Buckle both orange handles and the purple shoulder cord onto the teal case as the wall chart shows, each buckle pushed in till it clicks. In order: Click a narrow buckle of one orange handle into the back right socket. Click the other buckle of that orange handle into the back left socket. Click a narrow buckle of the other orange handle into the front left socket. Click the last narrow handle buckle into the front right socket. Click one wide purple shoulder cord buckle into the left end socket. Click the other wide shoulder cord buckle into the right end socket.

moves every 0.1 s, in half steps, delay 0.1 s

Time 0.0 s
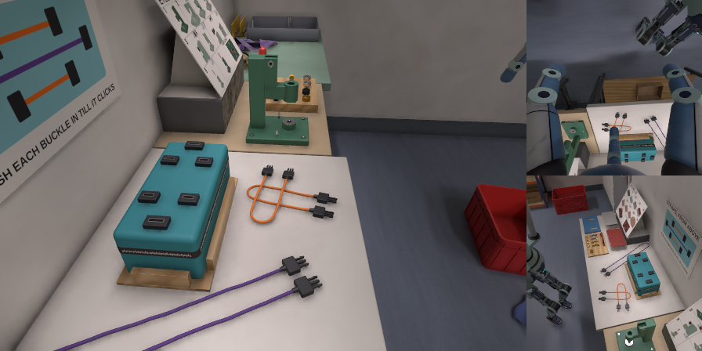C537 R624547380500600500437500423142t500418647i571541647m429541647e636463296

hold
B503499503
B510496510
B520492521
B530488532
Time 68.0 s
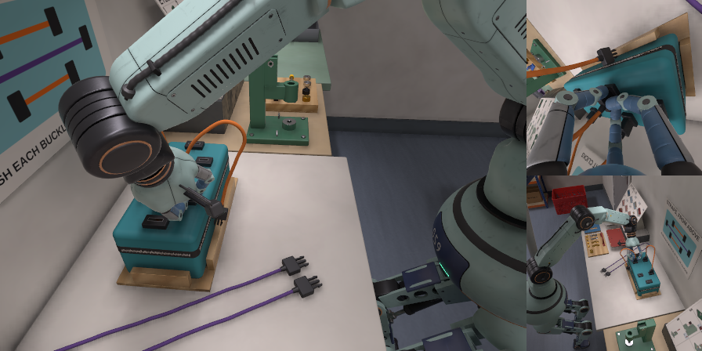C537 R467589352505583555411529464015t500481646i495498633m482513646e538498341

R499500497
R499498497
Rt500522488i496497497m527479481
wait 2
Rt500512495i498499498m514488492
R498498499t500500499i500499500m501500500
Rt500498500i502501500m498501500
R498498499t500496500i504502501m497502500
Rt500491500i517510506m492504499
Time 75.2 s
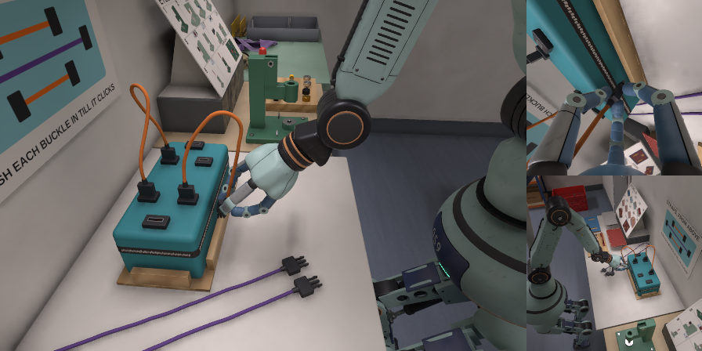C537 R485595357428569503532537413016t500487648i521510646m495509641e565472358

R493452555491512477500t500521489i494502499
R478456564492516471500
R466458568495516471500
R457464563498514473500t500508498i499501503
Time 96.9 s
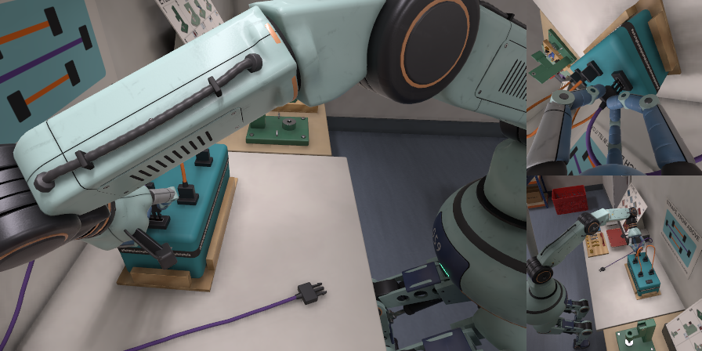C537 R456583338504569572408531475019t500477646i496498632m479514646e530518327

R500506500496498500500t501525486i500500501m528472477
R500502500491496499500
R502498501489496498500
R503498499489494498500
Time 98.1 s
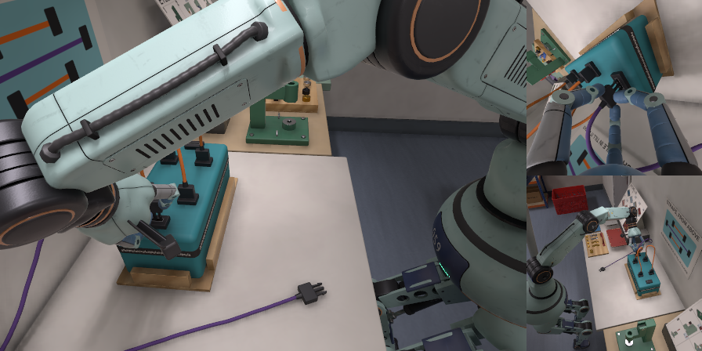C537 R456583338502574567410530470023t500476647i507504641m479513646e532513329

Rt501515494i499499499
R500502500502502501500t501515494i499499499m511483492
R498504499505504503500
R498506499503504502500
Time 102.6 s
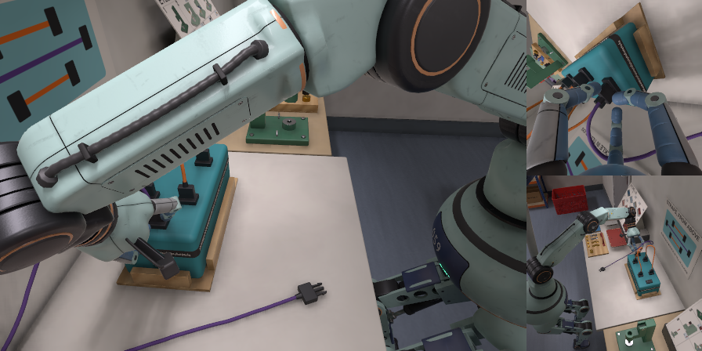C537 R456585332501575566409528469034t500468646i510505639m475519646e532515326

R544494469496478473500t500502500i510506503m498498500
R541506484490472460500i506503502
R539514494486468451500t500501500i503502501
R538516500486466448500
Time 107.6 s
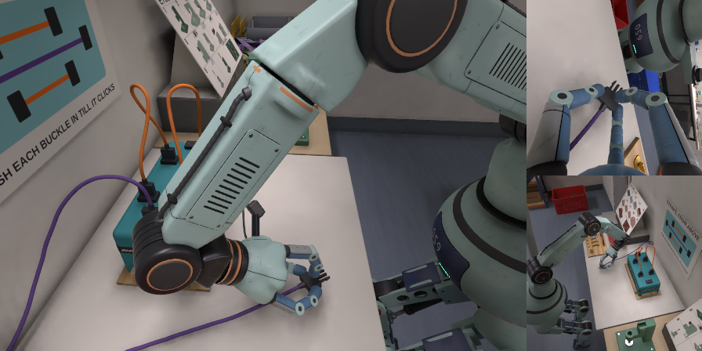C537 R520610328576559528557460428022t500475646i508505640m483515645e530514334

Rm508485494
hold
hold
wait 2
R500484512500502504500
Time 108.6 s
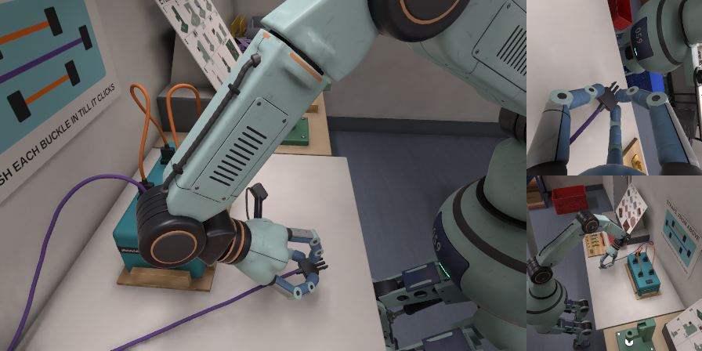C537 R519605333571565528560466428024t500475646i509505640m480514645e534506337

R483470553507476556500t501517492i493496495m516481489
R481472556503474559500t501520490i490494493m519480486
R479474558500472559500t501522489i490494493m522478484
R478476560494472561500t501524488i492495494m525475481
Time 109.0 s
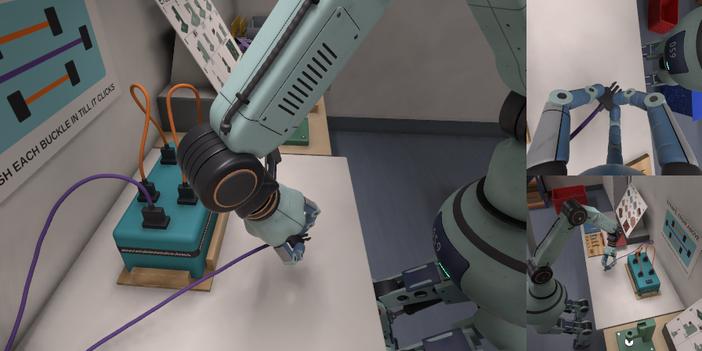C537 R514600344536585540579496438019t500476645i503502636m480514645e549485342

R478476560490472560500t501525487i494497496m525473480
R477474561483474560500i497499499m523472480
R477476561478478557500t501525487i500500501m520471481
R481480552478482545500
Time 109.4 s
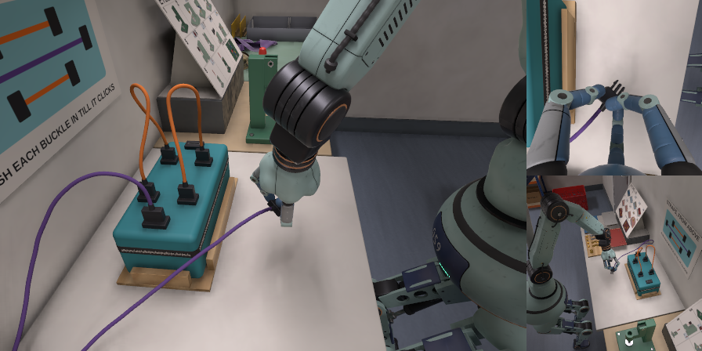C537 R508595357488593534584528454018t500477645i496497631m485516644e569470352

R485484542478488534500t501525486i500501501m518470481
R482484543478490531500
R482484539480492528500t501526486m517469481
R488488526485494516500
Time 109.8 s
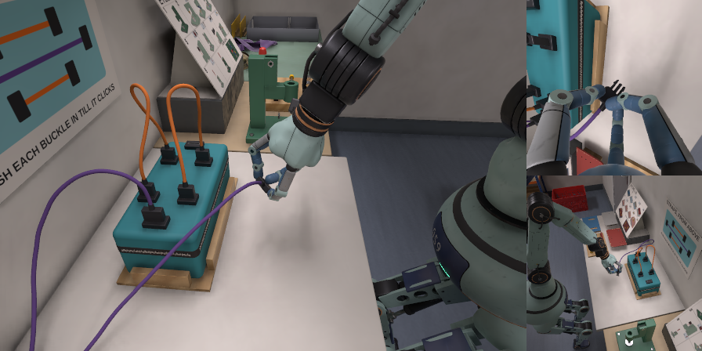C537 R503591367458589515578544456018t500477645i496498632m485516644e580465359

R497494515491496506500t501521490i505504504m510471487
R500496507496498502500t501517492i507506506m507472490
Rt501519491i506505505
Rt501513495i510504506m504480494
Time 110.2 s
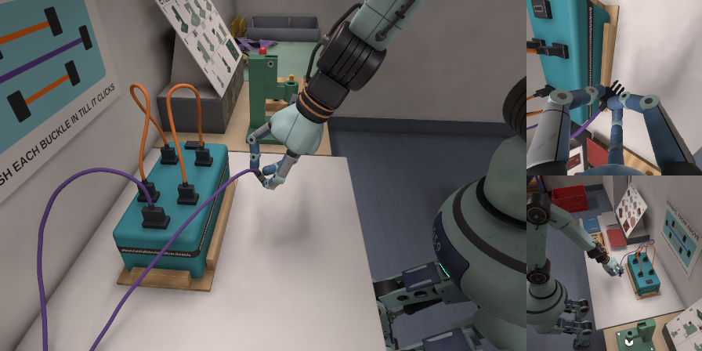C537 R502590371452587507576546455016t500476645i499500635m483515645e582464360

Rt501511496i509503505m508484494
Rt501510496i507502503m511486493
Rt501510496i503501501m513486492
hold
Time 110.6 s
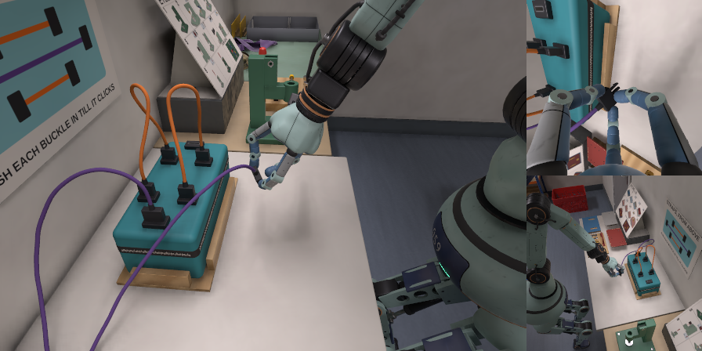C537 R501590371451587507576546455025t500476645i508505640m476512647e582464360

hold
hold
hold
hold
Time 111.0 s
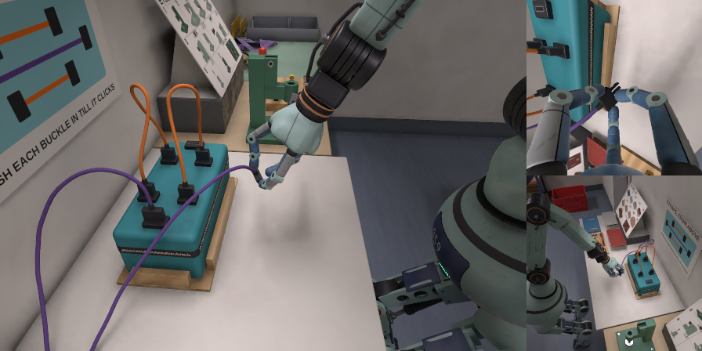C537 R501590371451587507576546455025t500476645i509505640m476512646e582464360

hold
hold
Rt501510496m513487492
hold
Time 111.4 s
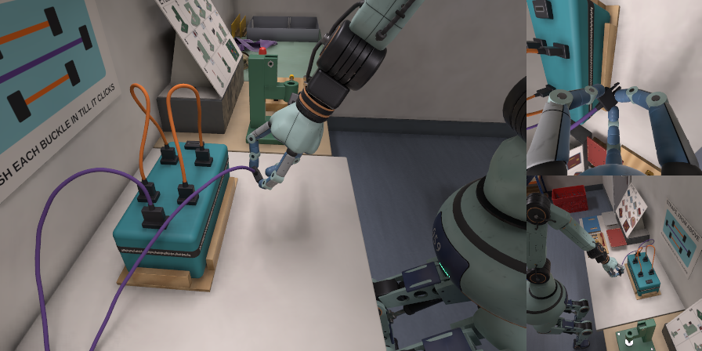C537 R501590371451587507576546455025t500476645i509505640m477512646e582464360

hold
hold
hold
hold
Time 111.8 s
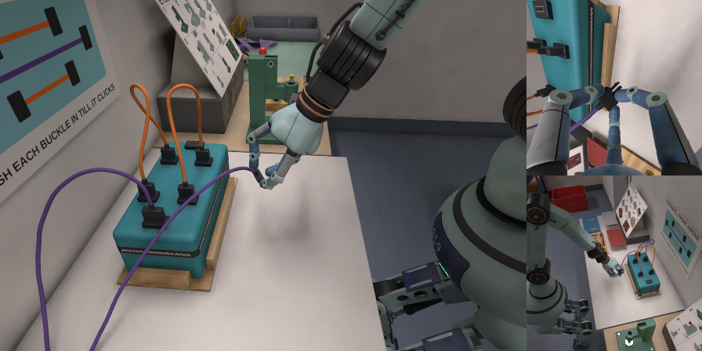C537 R501590371451587507576546455024t500475645i509505640m478513646e582464360

hold
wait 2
R492492516495500504500t501509496i501501500m509486494
R484484532489500510500t501508497i502502501m507488495
R477482543481496511500t501507497i504502501m506489496
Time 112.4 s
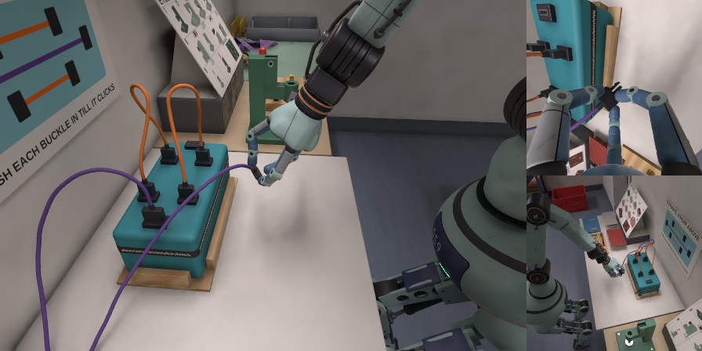C537 R500588373449586504575547454025t500475645i509505640m478513646e582464361

R471482548473490513500t501507498i504502502m505490497
R470482554464482512500t501506498i504502502
R469482559459476512500t501507498i502501501
R470484562459472509500t501508497i499500499m508489495
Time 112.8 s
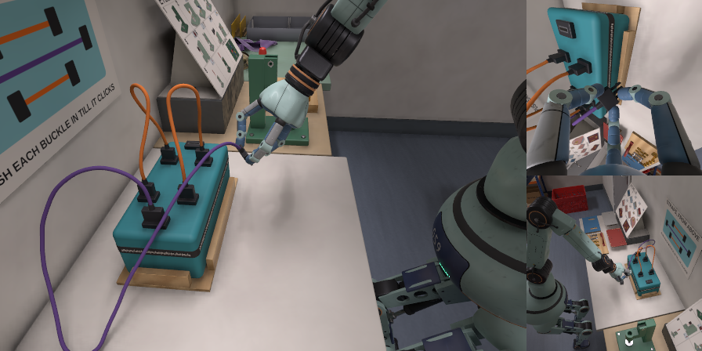C537 R494584383443580480576542451029t500474646i513508642m477512646e578466366

R469484559460466507500t501509496i496498498m510488494
R464486553465460506500t501510496i495497498m512487493
R458488547471456505500t501512495i495497497m514486492
R451492540477452502500t501513495i495497497m515485491
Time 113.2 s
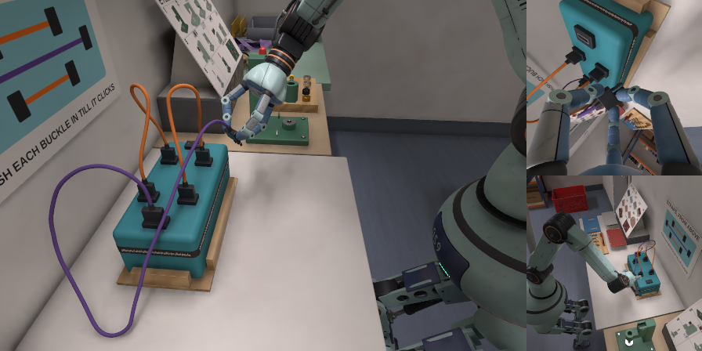C537 R487581394451567445587533463026t500475645i510506641m478512646e565476383

R448494533483450504500t501513495m514485492
R447492528489448502500t501513495i498499500
R447488523495448504500
R450486518501452506500t501513495i500500501m511484493
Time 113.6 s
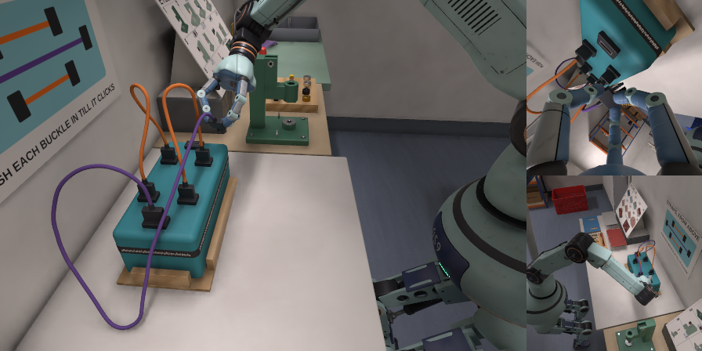C537 R475578402480560423595531499021t500475645i506504639m481513645e547500400

R454486516506458506500
R455498507507474507500
R454512497505488510500
R459518493503492509500t501511496i502502501m508485494
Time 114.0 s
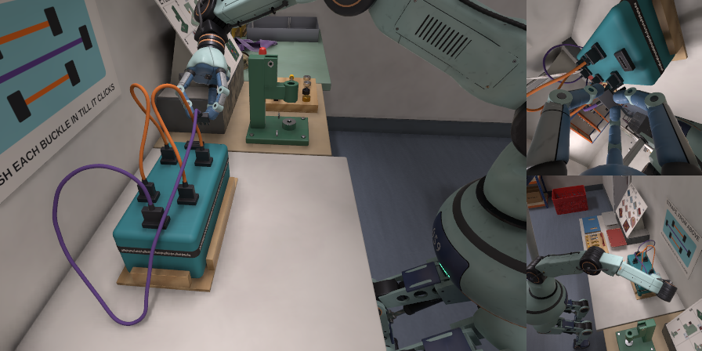C537 R467577405494563423592534521022t500475646i507504639m480513646e540514403

R468518491502496508500t501511495i501501500m508484493
R483510494t501513495i499499499m510483492
R495502497i499499499
hold
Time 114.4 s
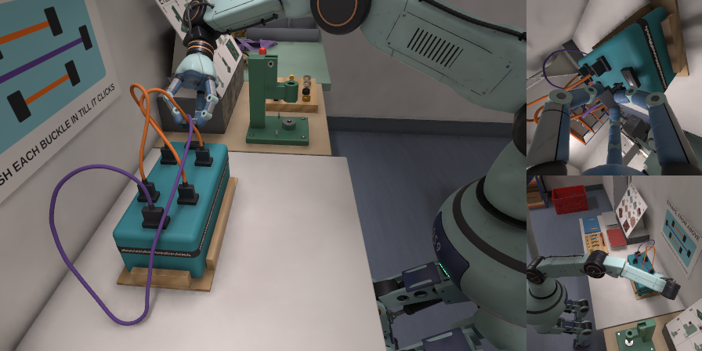C537 R462580403493564423589538524022t500474646i507504639m480513646e536521403

hold
hold
R500510496495502497500
R502518494489504495500
R500520493486506496500t501514494m509483492
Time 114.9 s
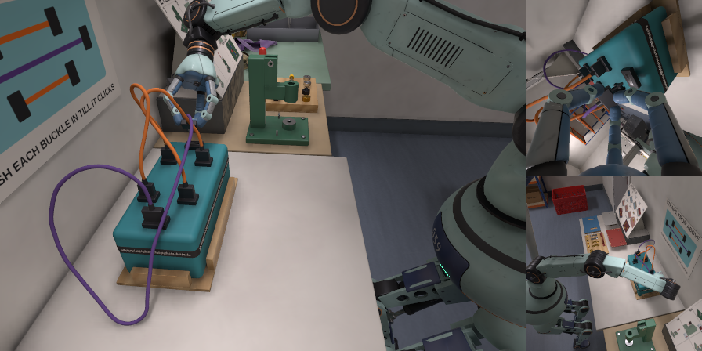C537 R462581403493563423590538523022t500474646i507504639m480513646e536521404

R502518494486504496500
R502512494491502496500
R500508496494502498500
R501504498496502500500
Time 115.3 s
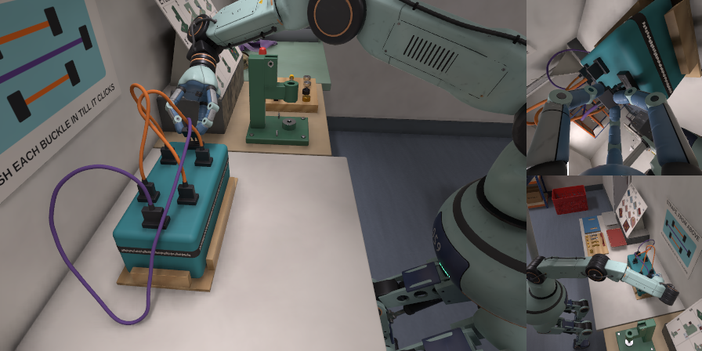C537 R462584401493556417591537517022t500475645i507504639m480513645e535526405

hold
R500500500
Rt501514494m509482493
hold
R498502499
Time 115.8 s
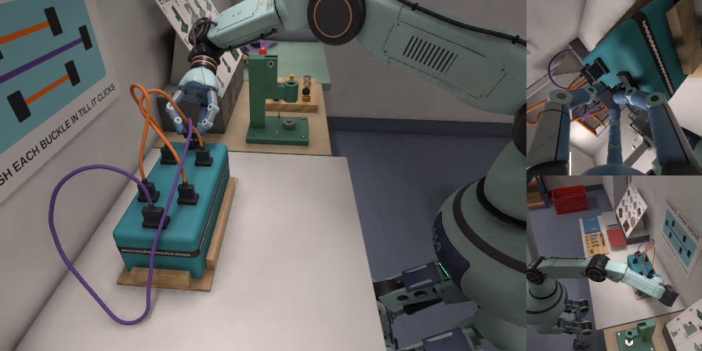C537 R463585401492554416592537516022t500475645i507504639m480513645e535526405

R497504498500502500500
R498506496
R499504497
R500504500
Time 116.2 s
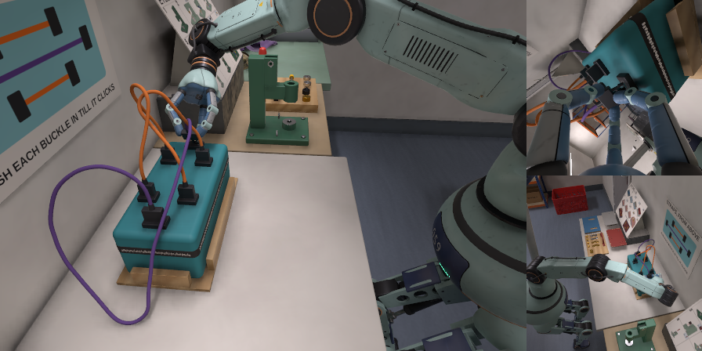C537 R462586400492554416592537515022t500475645i507504639m479513646e535526405

R499504502
R500504504
R500502507
R501500510502500501500
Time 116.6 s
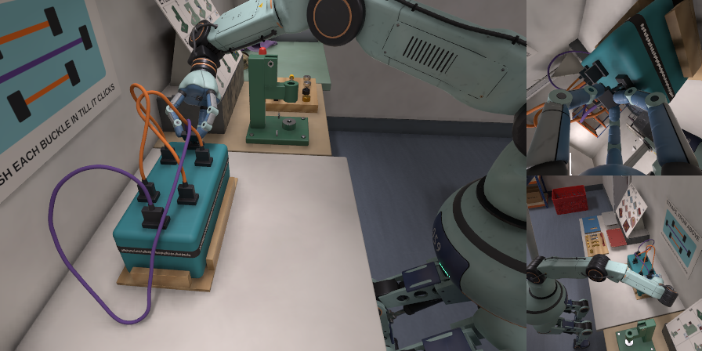C537 R462586401492554416592537515022t500475645i507504639m479513646e535526405

R501500510503500499500
R501500506503500499500
R501502503
Rt501514494
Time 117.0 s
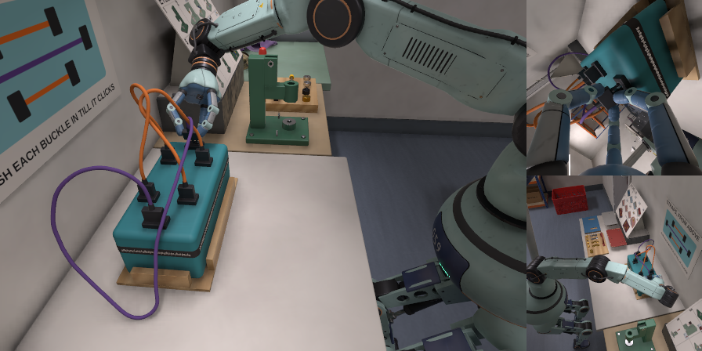C537 R462586402492556417592537516023t500475645i507504639m478512646e535527406

hold
Rt501517493i497498498m514481490
R500502504506500499500t501526487i487493491m525476481
R501504510511500498500t501527486i487492490m526476480
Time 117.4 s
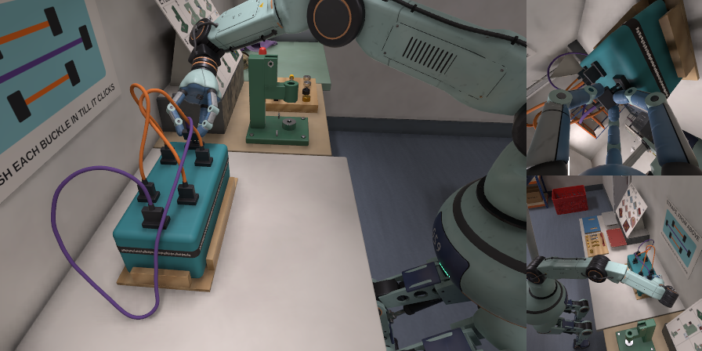C537 R462586402492556417592537516022t500475645i506503639m478512646e535527406

R501506510515500498500t501529485i488493492m528474479
R499506509517502499500t501529485i495497498
R500508507520502499500t501528485i499500501
R500510504521500497500
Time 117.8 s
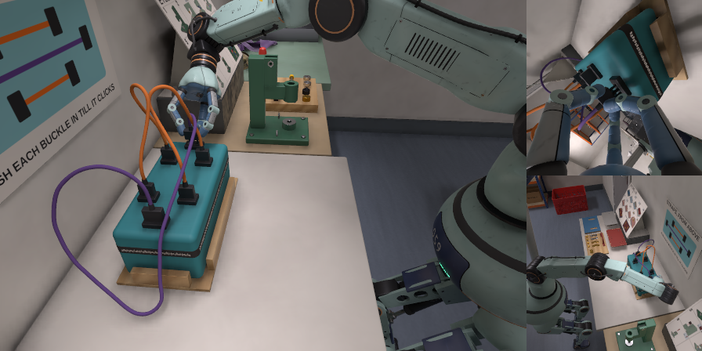C537 R462587404492563423592535519022t500476645i493496630m480513646e536523404

R499510502518500497500t501527486m527472478
R499508502515500498500
R499512502511500498500t501525487m526471478
R498516499
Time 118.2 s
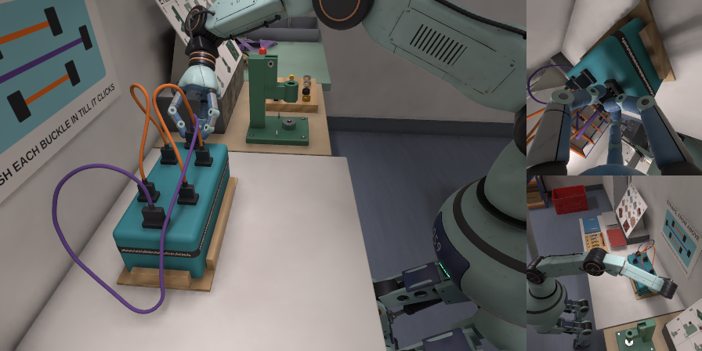C537 R463588405493573432592531523020t500478645i493496631m480514646e536518401

R500518500
R500520500
R500518500
R500520500
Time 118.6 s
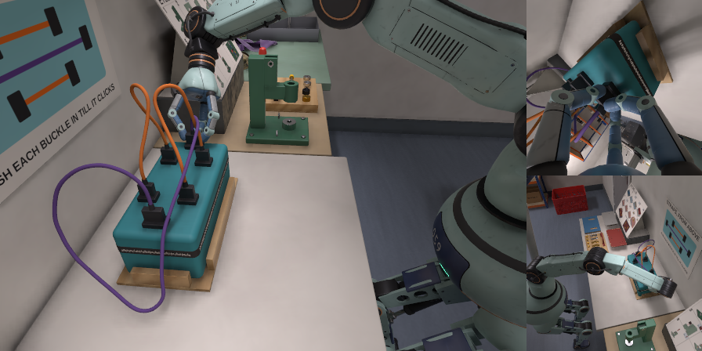C537 R462590405493574433592530524021t500477645i493496631m480514646e536518401

R498524499
R498526499t500526486m533479477
R497502501501500498500
R498500499
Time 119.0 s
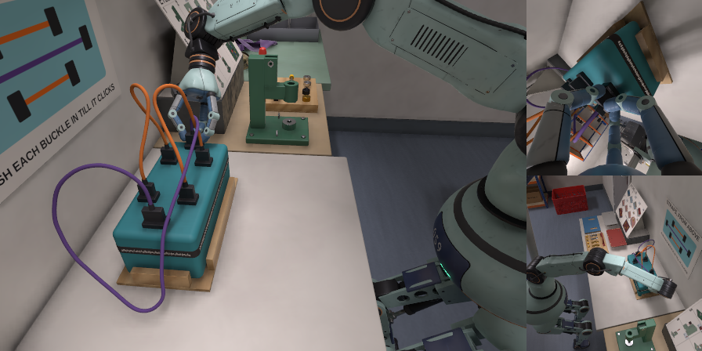C537 R463590405493574433592531524021t500477645i493496631m479513646e536519401

R500504500
hold
Rt500524487m531475476
hold
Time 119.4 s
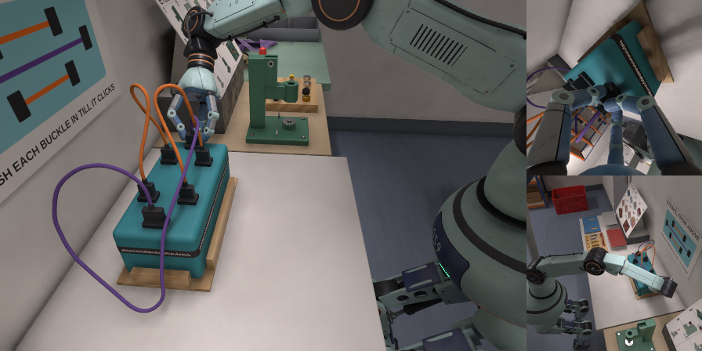C537 R462590404493574433593530524020t500478645i493496631m482516646e536519401

R502504501502500501500
R502500501m530475477
R502498501
hold
Rt500523488m528474478
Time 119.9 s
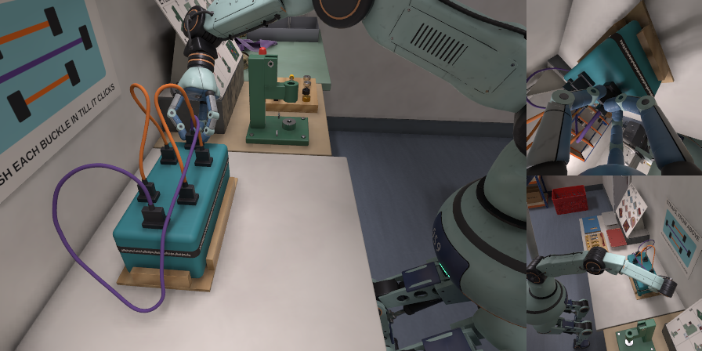C537 R462589404493574433593530523020t500478645i493496631m482517645e536518401

hold
hold
R501498503
R502494504i501500501m527473478
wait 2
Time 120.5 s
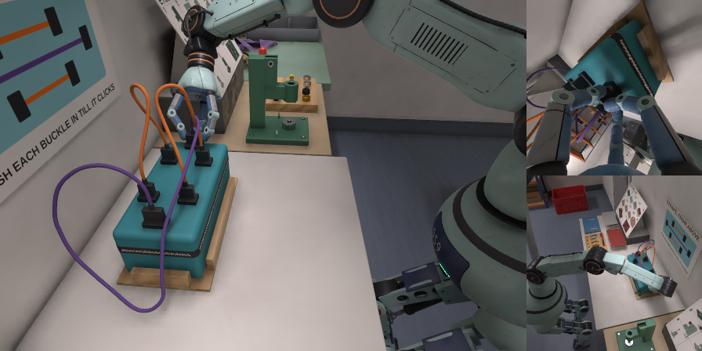C537 R462589404493574433593529523020t500478645i494496631m483517645e536518401

R500500500500500500500
Rm526472479
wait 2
Rt500520490m523475482
R501498503t500509497m511490495
R501496503t500499500m499500500
Rt500497500i503501501m498501500
